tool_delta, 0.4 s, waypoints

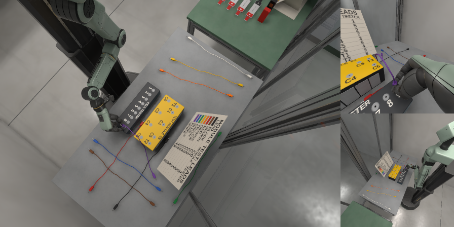R -279 1194 195, 53 85 -6, -10 0 -99, 0, tips 18 43 148, 23 70 150, 8 55 75, -14 52 66. Base. Camera 1289, 0 98 22, 100 0 0

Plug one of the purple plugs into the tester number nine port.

R495500508500501500500t504530487i504470486m500500500r500500500 B500500501
